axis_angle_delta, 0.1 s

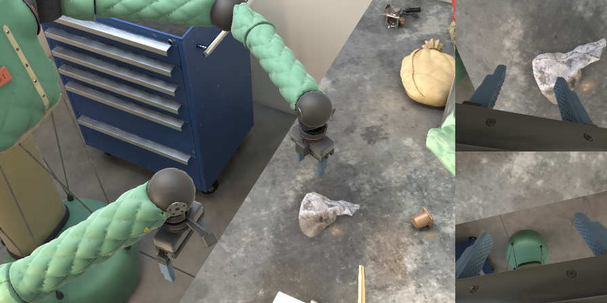R 848 -242 269, 0 0 -100, 0 -100 0, 110. L 939 214 111, -1 0 -100, 93 -36 -1, 65. Camera 1302 -731 1310, -37 56 -75, 87 48 -7

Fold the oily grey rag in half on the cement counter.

right position: 0.0 0.0 0.0; rotation: -0.08 0.55 0.83 0.1
left position: 4.0 -2.8 -2.5; rotation: 0.04 -0.03 1.00 10.0; gripper: 6.0
